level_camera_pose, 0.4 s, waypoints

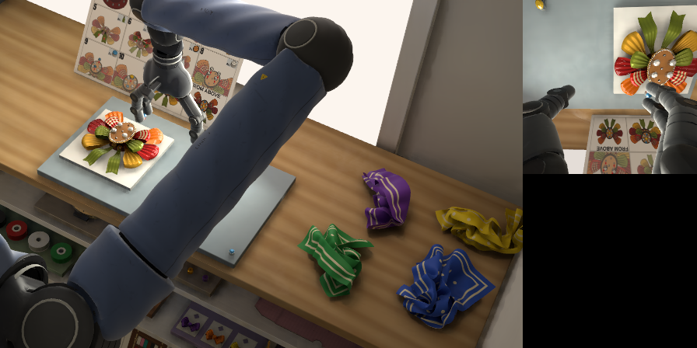R -97 1308 1358, 2 100 -2, -84 3 53, 120, tips 0 -72 177, 15 70 178, -15 71 178. Camera 1416, 6 73 68, 100 -8 0
R476827589502600498416503553120t500500500i500500500m500500500

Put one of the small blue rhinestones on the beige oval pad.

R469829589502600498416503553120i500500499m500499500
